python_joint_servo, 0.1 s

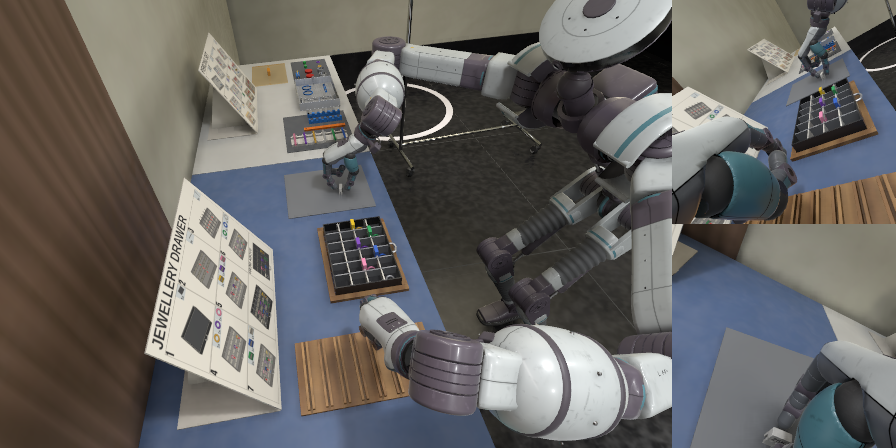R joints 128 52 -90 122 55 -96 97, 719 -198 29, 0 0 -100, 87 -48 0, 7, tips 22 38 153, 24 77 154, 9 54 93. L joints 99 52 -37 76 107 -89 -56, 815 373 91, 5 -20 -98, -25 95 -21, 0, tips 45 -96 117, 40 -136 150, 7 -50 80. Torso joints 281. Base. Camera 966 719 742, -17 -71 -68, -96 28 -5
right.servo_j([2.233, 0.901, -1.568, 2.126, 0.962, -1.676, 1.692])
right.gripper.move(0.007)
right.move_thumb(0.022, 0.038, 0.153)
right.move_index(0.024, 0.077, 0.154)
right.move_middle(0.009, 0.054, 0.093)
left.servo_j([1.724, 0.907, -0.641, 1.326, 1.875, -1.552, -0.969])
left.gripper.move(0.000)
left.move_thumb(0.045, -0.096, 0.117)
left.move_index(0.040, -0.136, 0.150)
left.move_middle(0.007, -0.050, 0.080)
torso.move(0.281)
base.move(0.000, 0.000, 0.000)

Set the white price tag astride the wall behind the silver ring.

right.gripper.move(0.001)
right.move_thumb(0.022, 0.043, 0.153)
right.move_index(0.024, 0.074, 0.154)
right.move_middle(0.009, 0.054, 0.092)
left.move_middle(0.007, -0.050, 0.081)
